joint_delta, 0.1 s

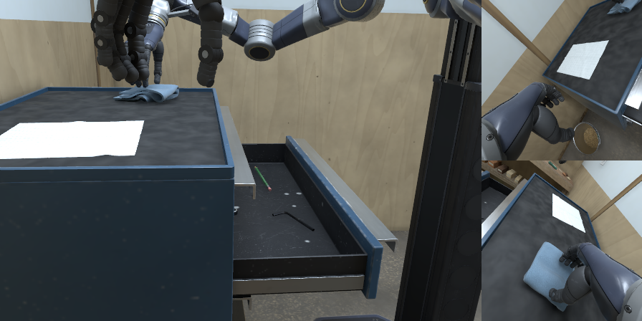R joints 37 72 -54 60 88 -87 -55, 594 -203 246, 1 4 -100, 33 94 4, 60, tips 15 9 124, 21 84 125, 4 84 125, -12 85 121, -27 87 109. L joints 72 79 -54 80 87 -89 -26, 500 418 334, 0 0 -100, -88 48 0, 60, tips 15 -9 124, 21 -84 125, 4 -84 125, -13 -85 122, -27 -87 109. Torso joints 585. Camera 471 818 373, -10 -95 -31, -100 9 2

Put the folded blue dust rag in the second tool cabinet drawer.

R500481495501490513490501t500500500i500500500m500500500l500500500 L500500500500500500500501t500501500i500500500r499501500l499500500
